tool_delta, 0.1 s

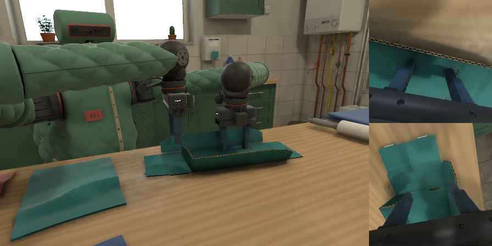R -31 222 632, 1 100 0, -21 0 98, 70. L 144 280 676, 0 100 0, 98 0 22, 60. Base. Camera 295, -1 29 96, 100 3 0

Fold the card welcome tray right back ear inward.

R515530503500500500500 L498501514500500499501
